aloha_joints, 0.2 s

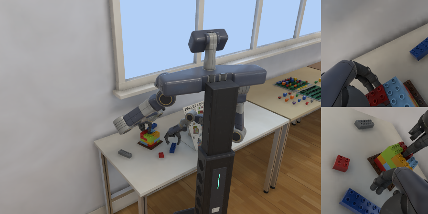R joints 2 -4 -49 97 8 -59 -18, 297 99 833, 0 0 -100, 48 88 0, 52, tips 15 13 124, 23 80 125, 7 80 126, -10 41 66, -22 39 60. L joints 68 51 -117 105 5 -78 95, 439 251 869, 4 -1 -100, -81 -58 -2, 28, tips 15 -25 124, 24 -68 125, 6 -68 125, -10 -42 56, -22 -42 51. Torso joints 675. Base. Camera -1215 609 1917, 86 -24 -46, -28 -96 -1
[1.192, 0.892, -2.049, 1.832, 0.095, -1.363, 1.657, 0.29, 0.015, -0.025, 0.124, 0.024, -0.068, 0.125, 0.006, -0.068, 0.125, -0.010, -0.042, 0.056, -0.022, -0.042, 0.051, 0.042, -0.061, -0.855, 1.688, 0.137, -1.024, -0.307, 0.54, 0.015, 0.013, 0.124, 0.023, 0.080, 0.125, 0.007, 0.080, 0.126, -0.010, 0.041, 0.066, -0.022, 0.039, 0.060, 0.675, 0.000, 0.000, 0.000]

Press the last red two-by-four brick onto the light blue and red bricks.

[1.192, 0.898, -2.038, 1.849, 0.106, -1.377, 1.649, 0.34, 0.015, -0.023, 0.124, 0.024, -0.072, 0.125, 0.006, -0.072, 0.125, -0.011, -0.042, 0.057, -0.022, -0.042, 0.051, 0.042, -0.062, -0.855, 1.689, 0.136, -1.024, -0.308, 0.54, 0.016, 0.014, 0.124, 0.023, 0.080, 0.125, 0.007, 0.080, 0.125, -0.010, 0.041, 0.065, -0.021, 0.039, 0.060, 0.675, 0.000, 0.000, 0.000]
